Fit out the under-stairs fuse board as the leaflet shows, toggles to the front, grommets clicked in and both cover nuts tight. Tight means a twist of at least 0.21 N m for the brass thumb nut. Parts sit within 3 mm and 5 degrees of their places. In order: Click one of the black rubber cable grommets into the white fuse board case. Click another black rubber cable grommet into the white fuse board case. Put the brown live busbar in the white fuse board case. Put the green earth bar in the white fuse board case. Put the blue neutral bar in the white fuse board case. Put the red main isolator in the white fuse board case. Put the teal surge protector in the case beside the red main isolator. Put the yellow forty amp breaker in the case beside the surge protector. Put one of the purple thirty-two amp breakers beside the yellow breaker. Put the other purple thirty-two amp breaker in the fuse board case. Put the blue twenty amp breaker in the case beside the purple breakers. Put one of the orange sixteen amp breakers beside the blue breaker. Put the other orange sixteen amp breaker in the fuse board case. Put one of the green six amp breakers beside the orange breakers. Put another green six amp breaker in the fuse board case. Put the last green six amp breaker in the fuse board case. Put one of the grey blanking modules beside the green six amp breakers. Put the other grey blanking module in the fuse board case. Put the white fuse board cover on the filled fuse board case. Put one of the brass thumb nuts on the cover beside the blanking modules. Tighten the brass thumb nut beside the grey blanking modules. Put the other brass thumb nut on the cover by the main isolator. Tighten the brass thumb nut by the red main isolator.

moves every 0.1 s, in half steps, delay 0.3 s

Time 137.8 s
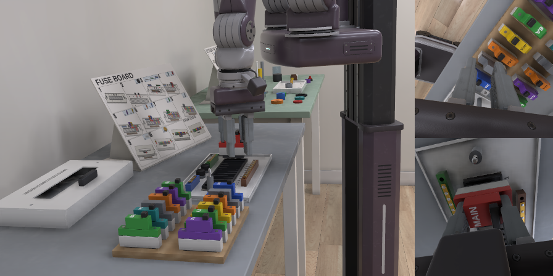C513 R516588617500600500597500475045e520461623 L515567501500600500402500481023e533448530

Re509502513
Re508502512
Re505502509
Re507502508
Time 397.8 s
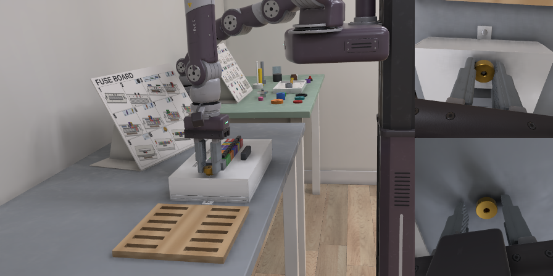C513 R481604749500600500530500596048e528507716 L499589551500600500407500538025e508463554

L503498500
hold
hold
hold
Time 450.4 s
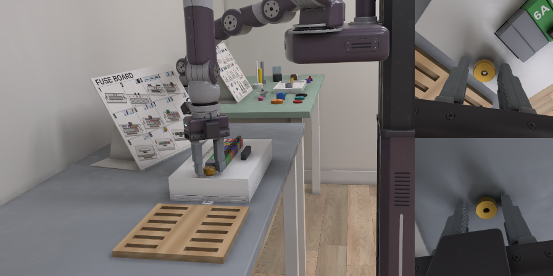C513 R481604749500600500530500596048e528507716 L499590551500600500590500544040e507463554

L503498500500438500500
L503498500500438500500
L502500499500438500500
L503500500500438500500
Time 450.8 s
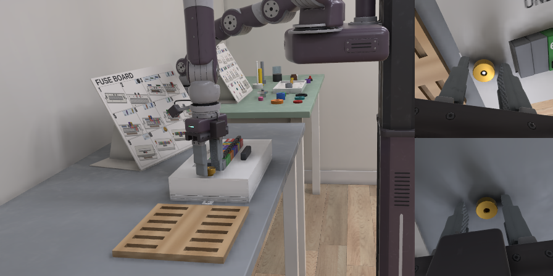C513 R481604749500600500530500596048e528507716 L499590551500600500564500577040e507463554

L503498500500438500500
L503498500497436500500
L503498500497438500500
L503498500500438500500
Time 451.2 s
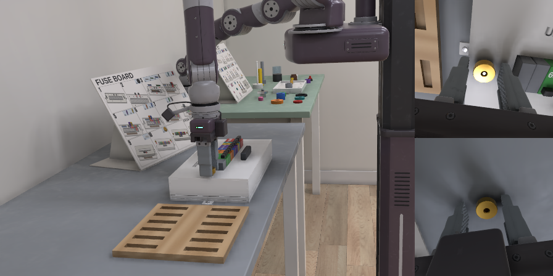C513 R481604749500600500530500596048e528507716 L499590551501600500518500598040e507463554

L503498500500438500500
L503500500500438500500
L502500499500438500500
L502500499500438500500
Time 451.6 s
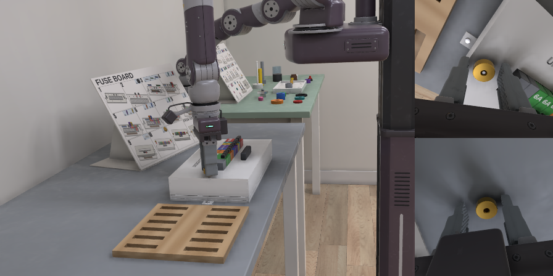C513 R481604749500600500530500596048e528507716 L499589551501600500471500596040e507463554

L502498499500436500500
L501498502498438501500
L501498502498438501500
L503498500500448500500
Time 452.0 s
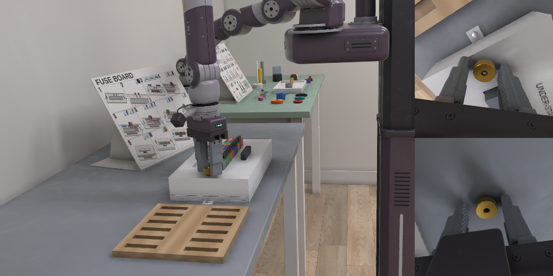C513 R481604749500600500530500596048e528507716 L499590551501600500432501573040e506463554

L503498500500470500500
L503500500
hold
hold
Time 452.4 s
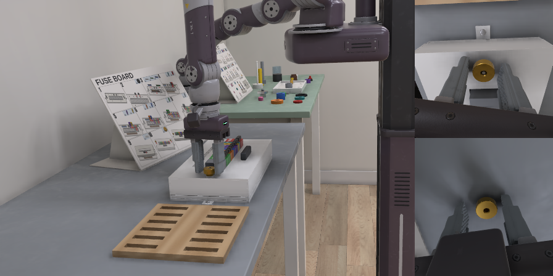C513 R481604749500600500530500596048e528507716 L499590551501600500409501542040e507463554

hold
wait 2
L502498499500500500494
hold
L503498500500500500494
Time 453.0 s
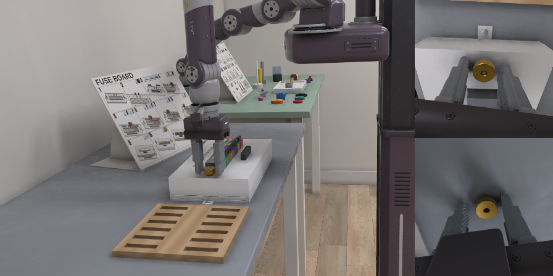C513 R481604749500600500530500596048e528507716 L499590551501600500408501539040e507463554

hold
L503500500500500500494
hold
L503500500500500500494
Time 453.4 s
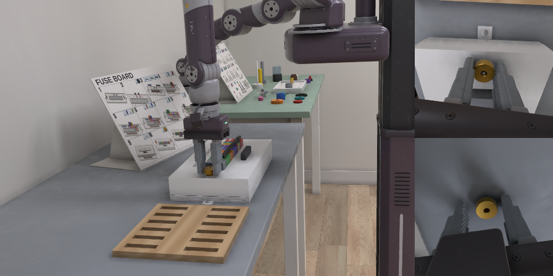C513 R481604749500600500530500596048e528507716 L499590551501600500408501538028e507463554

hold
hold
hold
L503498500
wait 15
L503498500500512500500
L503498500500544500500
L503498500500570500500
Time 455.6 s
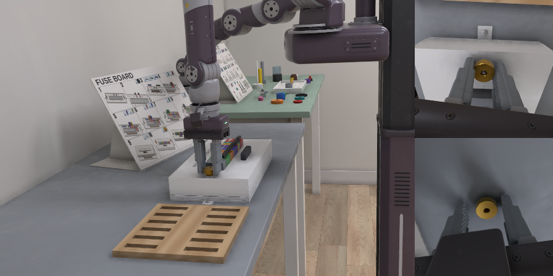C513 R481604749500600500530500596048e528507716 L499590551501600500408501538027e507463554

L502500499500580500500
L502500499500580500500
L503500500502582499500
L503498500502574499500
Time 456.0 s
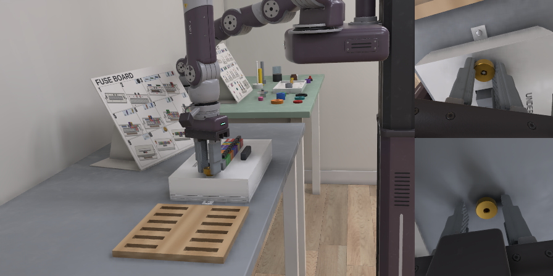C513 R481604749500600500530500596048e528507716 L499589551501600499427501568026e507463554

L504498499500552500500
L503498500501536502500
L503498500500528500500
L503498500500526500500
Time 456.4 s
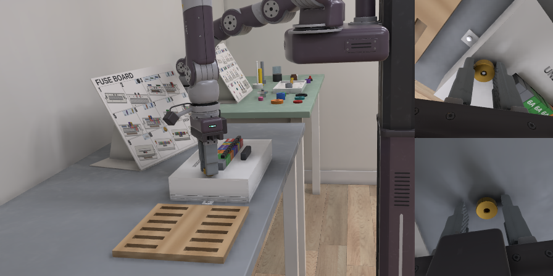C513 R481604749500600500530500596048e528507716 L499590551501600500476500597027e507463554

L502498499500526500504
L502498499500526500500
L503498500500526500504
L503498500500528500500
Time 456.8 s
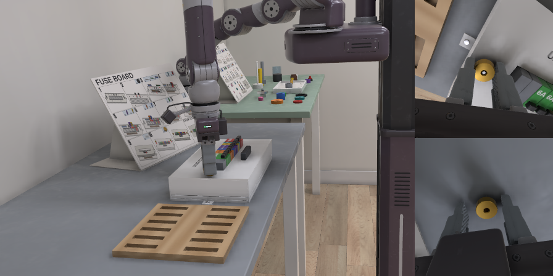C513 R481604749500600500530500596048e528507716 L499590551501600500494500600026e507463554

L503498500500530500500
L503500500501528502504
L502500499501528502500
L503500500500528500500
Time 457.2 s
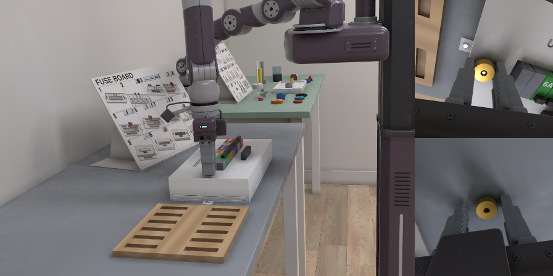C513 R481604749500600500530500596048e528507716 L499589551501600500513500599027e506463554

L503498500500528500500
L503498500500528500504
L501498502500528500500
L503498500500528500500
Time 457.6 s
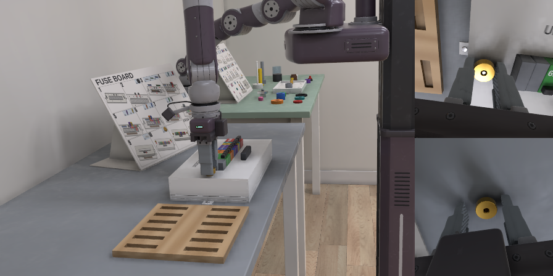C513 R481604749500600500530500596048e528507716 L499590551501600500533500594028e507463554

L503498500501528502500
L503500500501536502500
L503500500500554500500
L503498500500572500504
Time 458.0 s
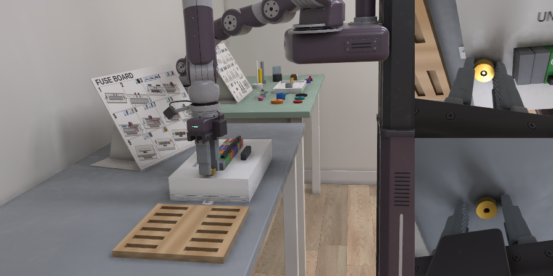C513 R481604749500600500530500596048e528507716 L499589551501600500551500586027e507463554

L503498500500580500504
L503498500503584500504
L501498502503582500500
L503500500500572500504
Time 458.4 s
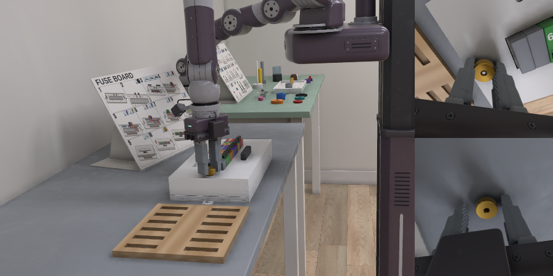C513 R481604749500600500530500596048e528507716 L499589551500600500582500557027e507463554

L503500500500552500500
L503500500500534500504
L503498500500528500500
L503498500500528500500
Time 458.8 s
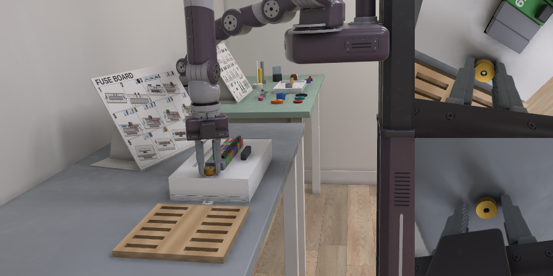C513 R481604749500600500530500596048e528507716 L499590551500600500600500501026e508463554

L503498500500528500500
L503498500500528500500
L503498500500528500500
L503498500500528500504
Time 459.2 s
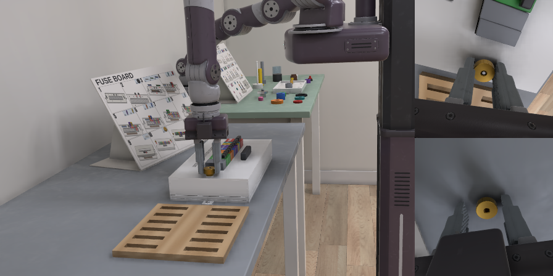C513 R481604749500600500530500596048e528507716 L499589551500600500598500482027e507463554

L503500500500524500500
hold
hold
hold
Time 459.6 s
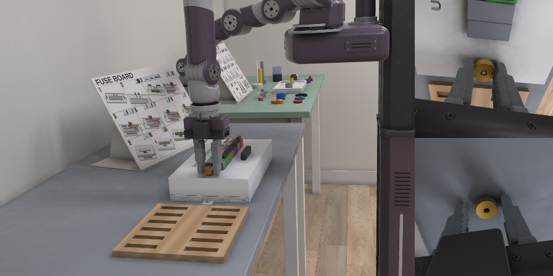C513 R481604749500600500530500596048e528507716 L499589551500600500594500465028e507463554

hold
L503498500500500500515
L503498500500500500513
hold
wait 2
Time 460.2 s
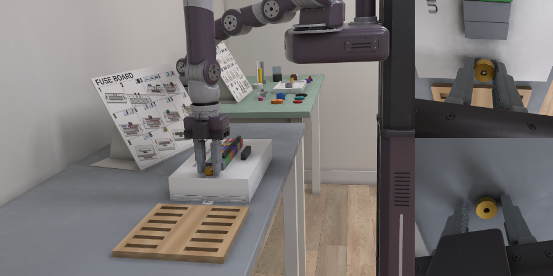C513 R481604749500600500530500596048e528507716 L499589551500600500592500462037e507463554

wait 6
L502500499500490500500
L502500499500466500500
L503498500500446500500
L503498500500438500500
L503498500498436501500
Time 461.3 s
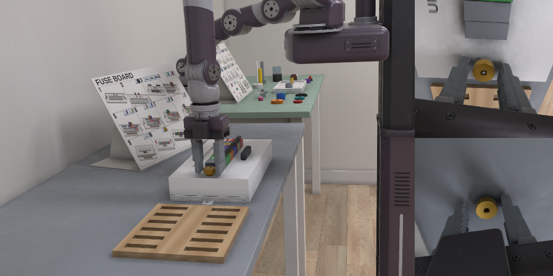C513 R481604749500600500530500596048e528507716 L499589551501600500595499467040e507463554

L503500500498436501500
L500498500500438500500
L503498500500438500500
L502500499500436500500
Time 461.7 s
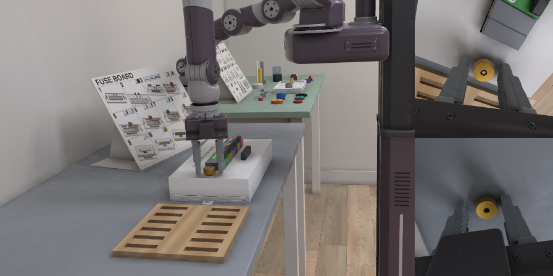C513 R481604749500600500530500596048e528507716 L499589551500600500599500512040e507463554

L502500499500436500500
L503498500500438500500
L503498500498438501500
L503498500498438501500
